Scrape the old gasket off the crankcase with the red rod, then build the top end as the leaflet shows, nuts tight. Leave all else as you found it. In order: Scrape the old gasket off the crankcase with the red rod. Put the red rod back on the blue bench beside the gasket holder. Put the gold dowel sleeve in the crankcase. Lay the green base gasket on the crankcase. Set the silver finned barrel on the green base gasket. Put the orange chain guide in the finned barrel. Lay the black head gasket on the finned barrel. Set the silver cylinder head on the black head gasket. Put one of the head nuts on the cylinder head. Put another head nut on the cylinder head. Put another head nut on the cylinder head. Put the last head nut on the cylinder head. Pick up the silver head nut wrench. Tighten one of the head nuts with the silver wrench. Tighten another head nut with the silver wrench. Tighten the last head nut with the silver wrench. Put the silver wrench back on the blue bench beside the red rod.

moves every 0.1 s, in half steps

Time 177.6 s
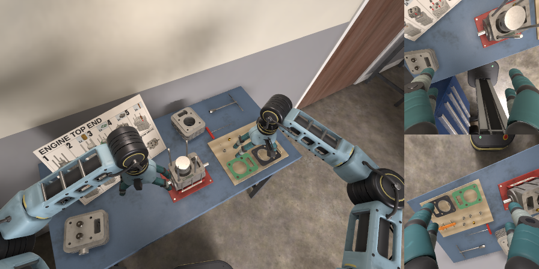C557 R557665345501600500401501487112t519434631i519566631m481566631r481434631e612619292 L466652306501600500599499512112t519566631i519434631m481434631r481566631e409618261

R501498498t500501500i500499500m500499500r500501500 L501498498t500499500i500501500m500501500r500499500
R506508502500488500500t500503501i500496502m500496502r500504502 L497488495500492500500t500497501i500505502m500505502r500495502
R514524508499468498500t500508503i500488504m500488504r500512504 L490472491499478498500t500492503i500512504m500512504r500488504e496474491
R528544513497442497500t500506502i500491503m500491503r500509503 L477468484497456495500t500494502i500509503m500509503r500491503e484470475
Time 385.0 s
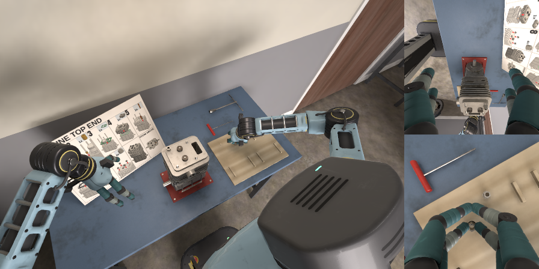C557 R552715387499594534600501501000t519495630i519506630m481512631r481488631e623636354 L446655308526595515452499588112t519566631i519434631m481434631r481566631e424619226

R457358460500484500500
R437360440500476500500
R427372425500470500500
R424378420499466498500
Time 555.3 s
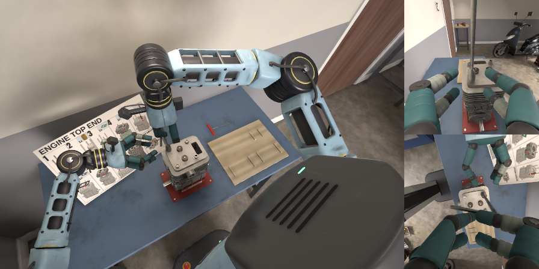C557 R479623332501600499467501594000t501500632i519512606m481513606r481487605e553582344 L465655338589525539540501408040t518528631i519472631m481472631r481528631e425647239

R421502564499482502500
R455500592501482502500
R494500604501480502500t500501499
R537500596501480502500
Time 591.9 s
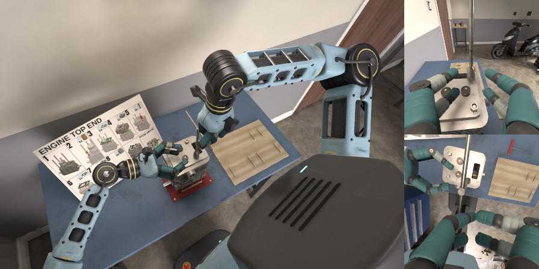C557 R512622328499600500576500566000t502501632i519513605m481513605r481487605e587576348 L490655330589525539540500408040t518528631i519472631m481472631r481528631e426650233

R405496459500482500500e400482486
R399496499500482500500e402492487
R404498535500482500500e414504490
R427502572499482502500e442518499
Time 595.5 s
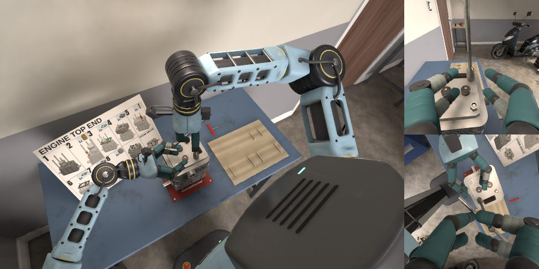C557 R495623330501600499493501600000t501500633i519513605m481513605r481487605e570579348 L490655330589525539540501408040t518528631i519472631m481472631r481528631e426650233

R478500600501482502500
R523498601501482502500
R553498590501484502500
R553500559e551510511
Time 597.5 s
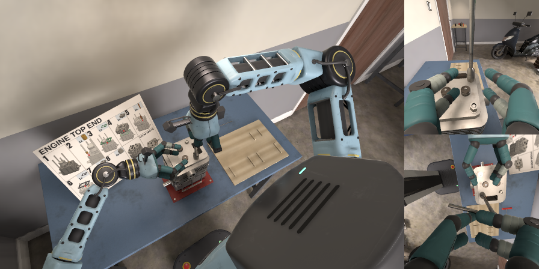C557 R504623325501600499460501592000t501500633i519513605m481513605r481487605e577580350 L490655330589525539540501408040t518528631i519472631m481472631r481528631e426651233

R409498547499482502500t500498500
R438498579499482502500t500498500
R477498597501482502500
R520500598501482502500t500501499e528516513
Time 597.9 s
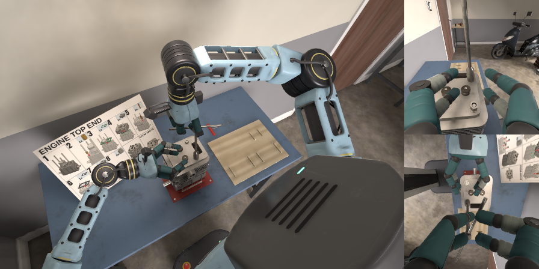C557 R494623335501600499452502588000t501498633i519513605m481513605r481487605e568582350 L490655330589525539540501408040t518528631i519472631m481472631r481528631e426650233

R559500590501482502500e562514516
R588500558501482502500t500503499
R607500519502482501500
R606502476502482501500t500502499
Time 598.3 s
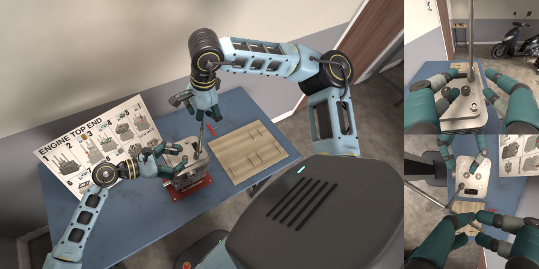C557 R508624347499600499442500581000t501500632i519513605m481513605r481487605e580585352 L490655330589525539540501408040t518528631i519472631m481472631r481528631e426651233

R591502437501482498500
R559504410501482498500
R521504396499482498500
R481504400499484498500t499500500e458480495
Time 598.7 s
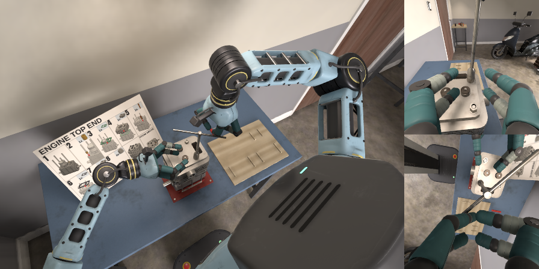C557 R517624333499600500434499575000t502502631i519513605m481513605r481487605e589586352 L490655330589525539540501408040t518528631i519472631m481472631r481528631e426651233

R442502413499482498500e421474492
R414502440499482498500e404478489
R398502478498482499500t499499501e398490488
R402502520498482501500e414502490
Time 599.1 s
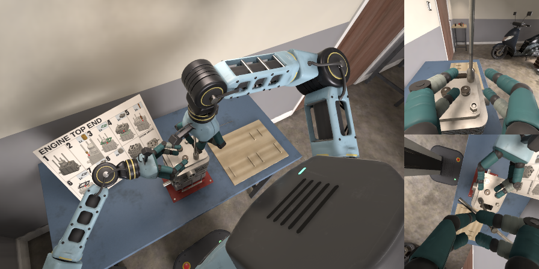C557 R503624325501600500427501568000t501501632i519513605m481513605r481487605e575582351 L490655330589525539540501408040t518528631i519472631m481472631r481528631e426651233

R418504559499482502500t500499501
R449502586499482502500t500499500
R486498602501482502500t500498501
R526496598501482502500t500498500
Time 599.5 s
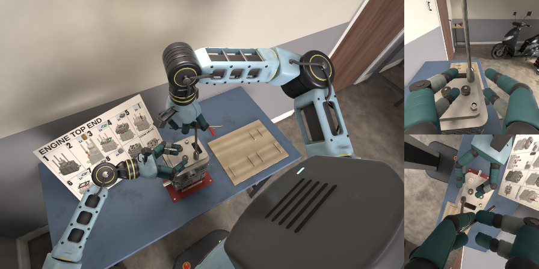C557 R495625339501600499420501560000t501498633i519513605m481513605r481487605e568584351 L490655330589525539540501408040t518528631i519472631m481472631r481528631e426651233

R561496582501484502500t500499500
R588496552502484501500
R603494517502482501500t500502499e593510510
R599494476500482500500t500502499e588504502
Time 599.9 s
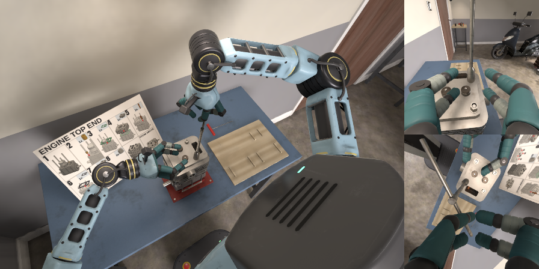C557 R508624347500600499414500551000t501499633i519513605m481513605r481487605e580587353 L490655330589525539540501408040t518528631i519472631m481472631r481528631e426651233

R585496437501482498500t500502499
R552498410501482498500
R515500396501482498500t500501500
R473502398499482498500
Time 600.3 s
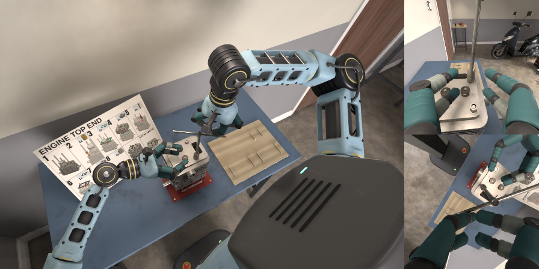C557 R516624334499600501409499542000t501501632i519513605m481513605r481487605e588587353 L490655330589525539540501408040t518528631i519472631m481472631r481528631e426651233

R436500413499482498500
R430498436498486499500t500499500e416480490
R449498464498492499500e442486491
R483494487
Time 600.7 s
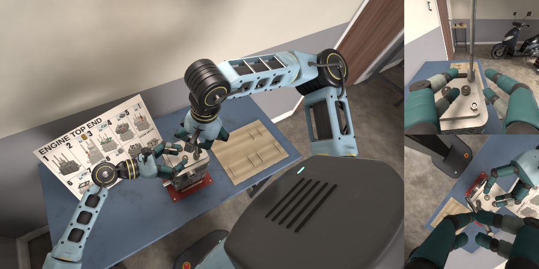C557 R506624324501600500407501536000t501500632i519513605m481513605r481487605e576583352 L490655330589525539540501408040t518528631i519472631m481472631r481528631e426651233

R511482507
R516472527
R506464549
R491464558
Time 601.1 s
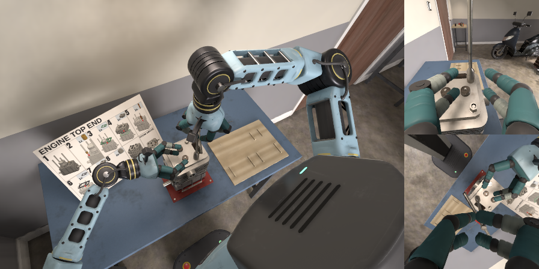C557 R507619329500600499406501535000t501501632i519513605m481513605r481487605e578583352 L490655330589525539540501408040t518528631i519472631m481472631r481528631e426651233

R485466558
R486474544
hold
hold
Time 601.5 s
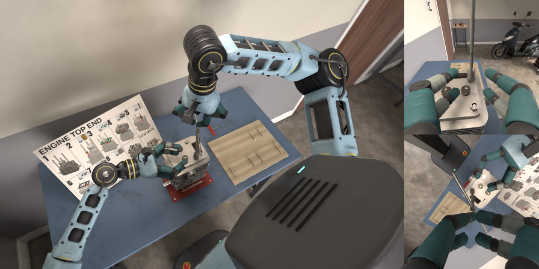C557 R505615336501600499407501535000t501501632i519513605m481513605r481487605e576583351 L490655330589525539540501408040t518528631i519472631m481472631r481528631e426651233

hold
hold
hold
hold
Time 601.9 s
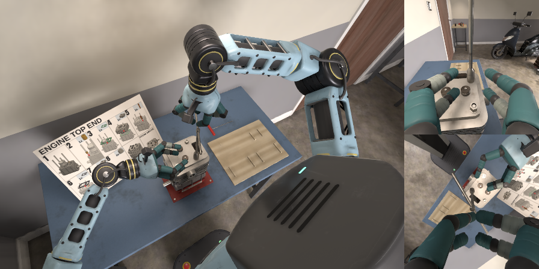C557 R505615336501600499407501535000t501501632i519513605m481513605r481487605e576583351 L490655330589525539540501408040t518528631i519472631m481472631r481528631e426651233

Ri500500501m500500501r500500501
Rt502490504i500505509m500505509r500495509
Rt506470507i500521522m500521522r500479522
Rt513448503i500541525m500541525r500459525
Rt514445496i500548518m500548518r500452518
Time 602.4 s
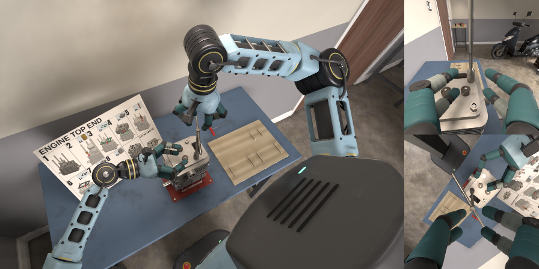C557 R505615336501600500406501535022t505484638i519522619m481522619r481478619e576583351 L490655330589525539540501408040t518528631i519472631m481472631r481528631e426651233

Rt511460492
Rt506479493i500521500m500521500r500479500
Rt503492497
hold
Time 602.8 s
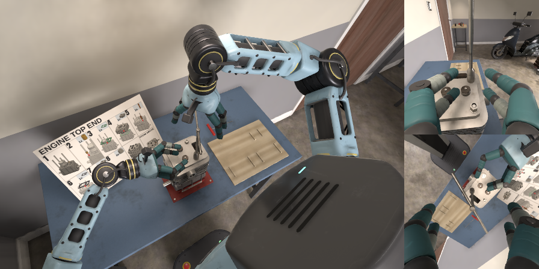C557 R505615336501600500407501535112t518435631i519565631m481565631r481435631e576583351 L490655330589525539540501408040t518528631i519472631m481472631r481528631e426651233

R502502499500498500500t501505500i500495500m500496500r500504500
R502514499500494500500t500505500i500495500
R503528497500490500500t500510500i500489500m500490500r500510500
R502540494500486500500t500512500i500489500m500489500r500511500
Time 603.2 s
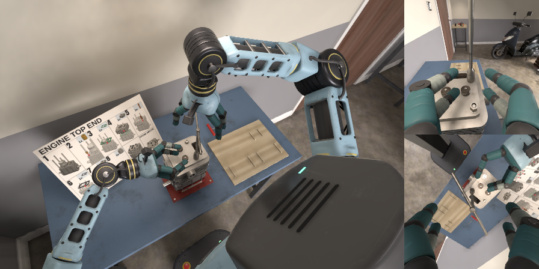C557 R505617336501600499406501533104t518440631i519560631m481561632r481439631e576584352 L490655330589525539540501408040t518528631i519472631m481472631r481528631e426651233

R502546494500486500500t500512500i500489500m500489500r500511500e504516507
R503546497t500504501i500494501m500494501r500506501
R503540497t500520500i500468499m500469499r500532499
R504528499t500503500i500495500m500496500r500504500
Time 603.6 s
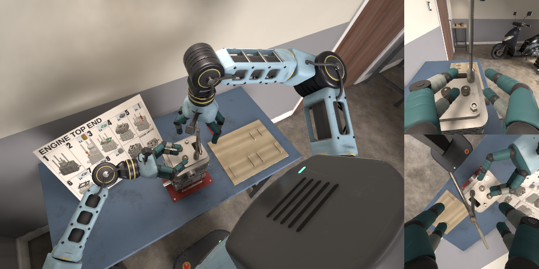C557 R505625336501600500404501527078t518452632i519547632m481548632r481453632e577586353 L490655330589525539540501408040t518528631i519472631m481472631r481528631e426651233

Rt500521498i500470497m500470497r500530497
Rt500493499i500511499m500510499r500490499
Rt500492499i500512499m500511499r500489499
Rm500517499
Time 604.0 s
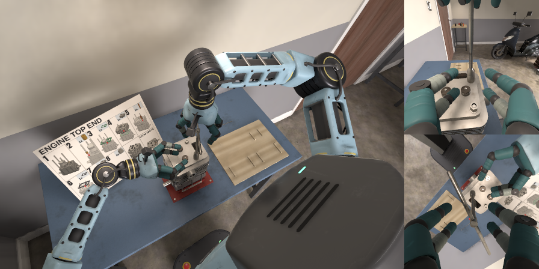C557 R505627336501600499404501527064t518458631i519538632m481539632r481462632e578587353 L490655330589525539540501408040t518528631i519472631m481472631r481528631e426651233

hold
Rt500498500
R501498498502522501500
R501498496502562501500
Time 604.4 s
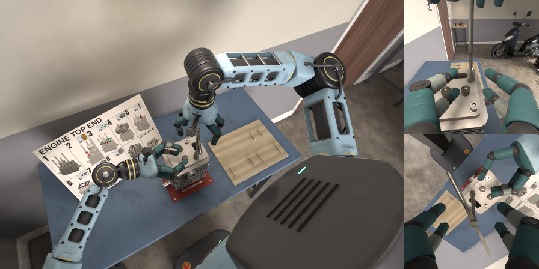C557 R505627336501600500404501529080t518452631i519548631m481548631r481452631e578587353 L490655330589525539540501408040t518528631i519472631m481472631r481528631e426651233

R501498496500600500500
R502498499500622500500e506478491
R502498501500630500500
R502498501500632500500
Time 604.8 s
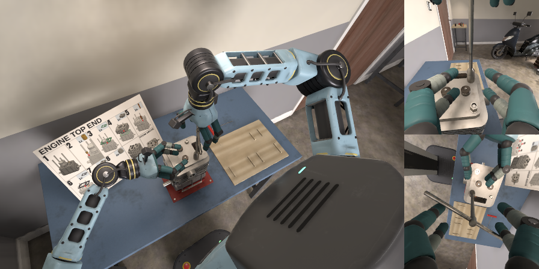C557 R505627336501600500439501579080t518452631i519548631m481548631r481452631e578584352 L490655330589525539540501408040t518528631i519472631m481472631r481528631e426650233

R501498498502632501500e505474487
R501498498502632501500
R501498498502632501500
R502498499499632502500e505474487
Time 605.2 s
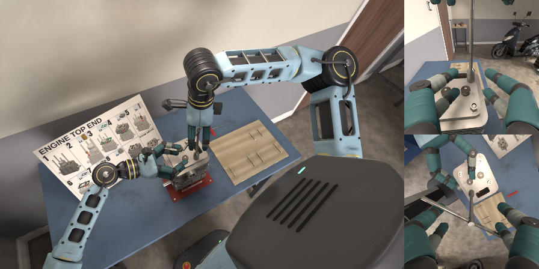C557 R504627336500600500501500600080t518452631i519548631m481548631r481452631e579580350 L490655330589525539540501408040t518528631i519472631m481472631r481528631e426651233

R502500499499632502500
R502500499500632500500
R503498497500632500500e503472482
R503498497500634500500
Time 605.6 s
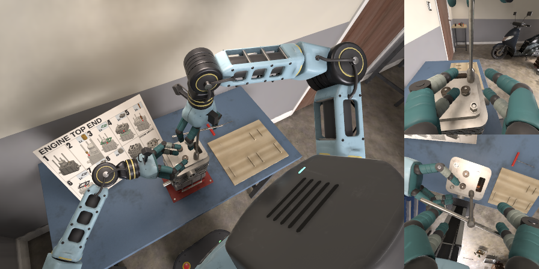C557 R504627336500600499575500566082t518450631i519548631m481550631r481452631e580576348 L490655330589525539540501408040t518528631i519472631m481472631r481528631e426651233

R505498497502612501500t501502501
R504498499502574501500m500497501
Rt502504501
R502500499500516500500t501506500i500493500m500491501r500506500
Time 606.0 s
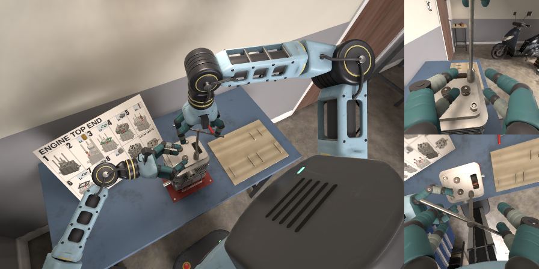C557 R504627336500600500597500525083t518449631i519548631m481551631r481452631e581573346 L490655330589525539540501408040t518528631i519472631m481472631r481528631e426651233

Rt501514500i500481500m500479500r500518500
Rt501522499i500469497m500466497r500531497
R504498499500508500500t501522499i500475497m500468497r500526497
R502498499500516500500t501513500i500494499m500481499r500507499
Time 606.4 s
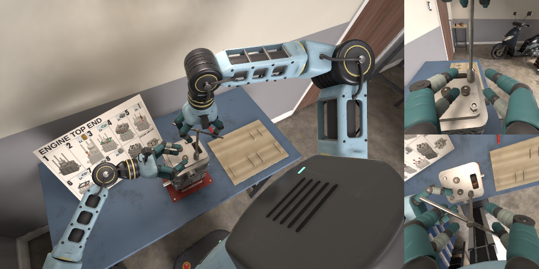C557 R504627336500600500597500525050t517458631i519524630m481540631r481476630e580573346 L490655330589525539540501408040t518528631i519472631m481472631r481528631e426651233

R502498499500524500500t501510500i500501500m500486499r500498500
R501498498500530500500t501507500i500508501m500491499r500491501
R501498498500532500500t501505500i500508501m500493500r500491501
R501498498500534500500t501504500i500509501m500494500r500491501
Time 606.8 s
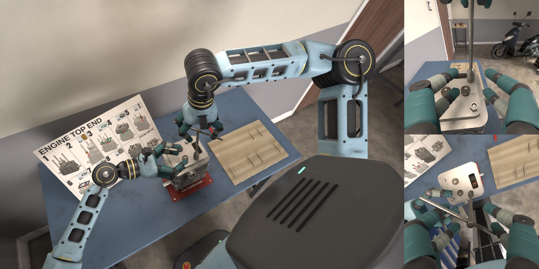C557 R504627336500600500599500517052t517458631i519526630m481540631r481473630e580573345 L490655330589525539540501408040t518528631i519472631m481472631r481528631e426651233

R501498496500534500500t501503500i500508501m500494500r500493501
R501498496500534500500t502502500m500495499r500494500
R502496499500534500500i500504500m500495500
R502498499500534500500i500503500m500495500r500496500
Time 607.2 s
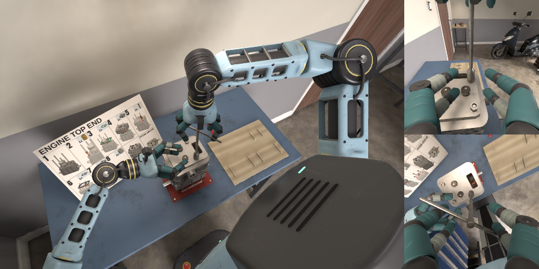C557 R504627336500600500600500502062t517457631i519535631m481543631r481464631e580572345 L490655330589525539540501408040t518528631i519472631m481472631r481528631e426651233

R501498496500534500500i500503500m500495500e498488491
R501498496500534500500m500495500
R503498497500534500500
R502498499500534500500t501503500r500499500
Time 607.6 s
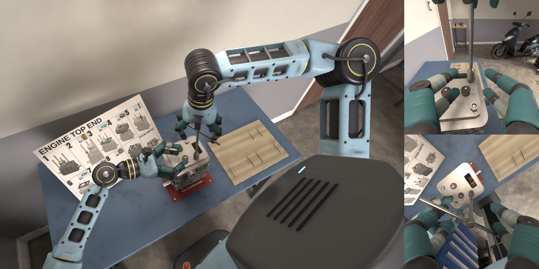C557 R504627336499600500599501489065t517456631i519537631m481544631r481462631e581570344 L490655330589525539540501408040t518528631i519472631m481472631r481528631e426651233

R502498499500536500500t501497500i500509500m500502500r500492500
R502496499500536500500
R502496499500536500500
R501496498500536500500
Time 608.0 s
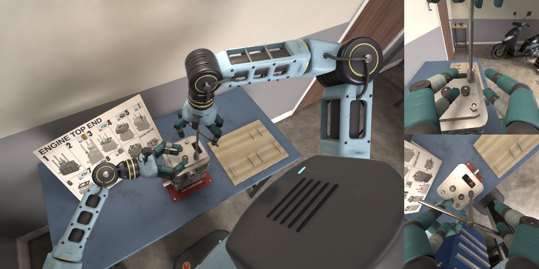C557 R504627336499600500597501475078t516450631i519545631m481551631r481455631e581570343 L490655330589525539540501408040t518528631i519472631m481472631r481528631e426651233

R501496498500536500500
R501498498500536500500r500499500
R502498499500536500500
R502498499500538500500
